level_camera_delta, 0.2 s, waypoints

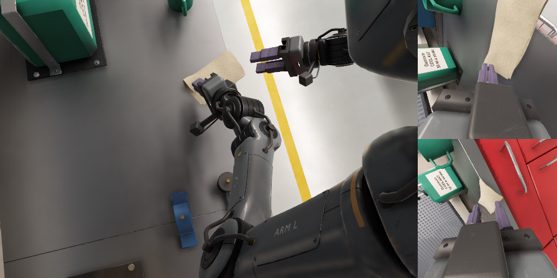R 142 832 449, -87 48 8, 45 86 -23, 34. L -9 827 382, -44 66 61, 40 75 -52, 2. Base. Camera 875, 2 96 28, 100 -2 0

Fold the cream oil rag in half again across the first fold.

R499502510501486503504 L493500506499499501499 B500500500
